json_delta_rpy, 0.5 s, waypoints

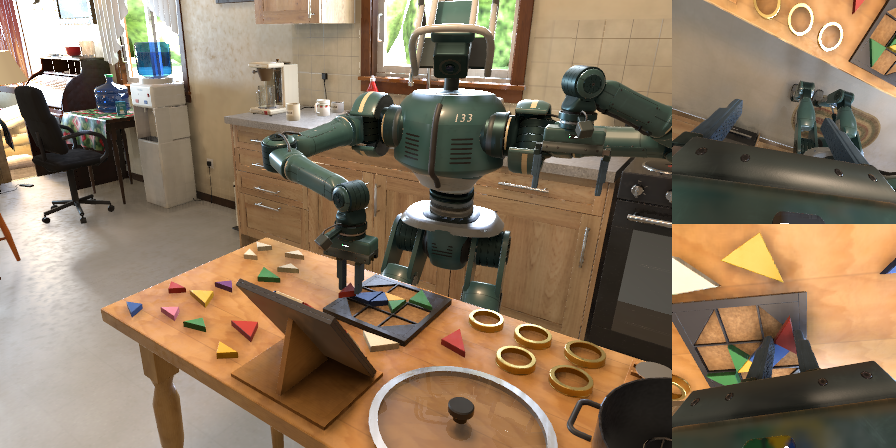R 476 -72 59, 0 0 -100, -3 -100 0, 28. L 255 319 282, 0 0 -100, 0 -100 0, 110. Base. Camera 1368 364 590, -82 -44 -36, -46 89 -1

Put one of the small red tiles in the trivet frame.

{"right": {"position": {"x": -5.7, "y": 19.6, "z": 0.0}, "rotation": {"roll": 0.4, "pitch": -0.2, "yaw": 21.7}, "grip": 0.23}, "left": {"position": {"x": 0.1, "y": 0.0, "z": 0.7}}, "base": {"forward": 0.3, "left": 0.4, "turn_left": 0.0}}
